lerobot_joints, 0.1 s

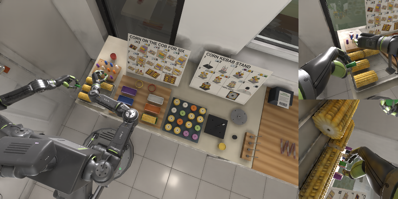R joints 68 5 -96 84 -2 -60 15, 586 102 71, 84 -30 -45, 33 94 -1, 27, tips 15 26 124, 24 68 125, 6 67 125, -10 41 66, -22 39 59. L joints 30 79 -43 124 66 -38 59, 431 237 108, 2 -54 -84, -100 -3 0, 12, tips 13 -34 124, 24 -63 125, 6 -59 125, -10 -42 56, -22 -41 51. Torso joints 354. Base. Camera 238 -374 1159, 25 9 -96, 34 -94 0
{"right_j1.pos": 68.0, "right_j2.pos": 4.6, "right_j3.pos": -96.0, "right_j4.pos": 83.5, "right_j5.pos": -2.0, "right_j6.pos": -59.5, "right_j7.pos": 15.3, "right_grip.pos": 28, "right_thumb_x.pos": 15.3, "right_thumb_y.pos": 25.9, "right_thumb_z.pos": 124.4, "right_index_x.pos": 23.7, "right_index_y.pos": 67.8, "right_index_z.pos": 125.2, "right_middle_x.pos": 6.3, "right_middle_y.pos": 67.2, "right_middle_z.pos": 124.7, "right_ring_x.pos": -9.7, "right_ring_y.pos": 40.5, "right_ring_z.pos": 65.8, "right_little_x.pos": -21.6, "right_little_y.pos": 39.4, "right_little_z.pos": 59.1, "left_j1.pos": 30.0, "left_j2.pos": 78.7, "left_j3.pos": -42.8, "left_j4.pos": 124.0, "left_j5.pos": 65.9, "left_j6.pos": -38.5, "left_j7.pos": 58.6, "left_grip.pos": 12, "left_thumb_x.pos": 13.4, "left_thumb_y.pos": -34.2, "left_thumb_z.pos": 123.9, "left_index_x.pos": 23.6, "left_index_y.pos": -62.5, "left_index_z.pos": 124.7, "left_middle_x.pos": 5.6, "left_middle_y.pos": -59.4, "left_middle_z.pos": 124.8, "left_ring_x.pos": -10.4, "left_ring_y.pos": -42.5, "left_ring_z.pos": 56.1, "left_little_x.pos": -21.8, "left_little_y.pos": -41.5, "left_little_z.pos": 51.2, "t1.pos": 353.8, "forward.pos": 0.0, "left.pos": 0.0, "turn_left.pos": 0.0}

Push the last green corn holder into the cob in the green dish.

{"right_j1.pos": 66.8, "right_j2.pos": 4.4, "right_j3.pos": -96.7, "right_j4.pos": 82.1, "right_j5.pos": -3.7, "right_j6.pos": -58.4, "right_j7.pos": 16.7, "right_grip.pos": 28, "right_thumb_x.pos": 15.4, "right_thumb_y.pos": 25.7, "right_thumb_z.pos": 124.4, "right_index_x.pos": 23.7, "right_index_y.pos": 68.0, "right_index_z.pos": 125.2, "right_middle_x.pos": 6.3, "right_middle_y.pos": 67.1, "right_middle_z.pos": 124.7, "right_ring_x.pos": -9.8, "right_ring_y.pos": 40.6, "right_ring_z.pos": 66.1, "right_little_x.pos": -21.4, "right_little_y.pos": 39.5, "right_little_z.pos": 59.1, "left_j1.pos": 30.0, "left_j2.pos": 78.7, "left_j3.pos": -42.8, "left_j4.pos": 124.0, "left_j5.pos": 65.8, "left_j6.pos": -38.4, "left_j7.pos": 58.6, "left_grip.pos": 0, "left_thumb_x.pos": 14.3, "left_thumb_y.pos": -42.1, "left_thumb_z.pos": 122.0, "left_index_x.pos": 23.1, "left_index_y.pos": -59.1, "left_index_z.pos": 123.7, "left_middle_x.pos": 5.5, "left_middle_y.pos": -55.2, "left_middle_z.pos": 123.0, "left_ring_x.pos": -10.6, "left_ring_y.pos": -42.8, "left_ring_z.pos": 55.9, "left_little_x.pos": -21.3, "left_little_y.pos": -41.3, "left_little_z.pos": 51.5, "t1.pos": 354.6, "forward.pos": -0.2, "left.pos": 0.1, "turn_left.pos": 0.0}
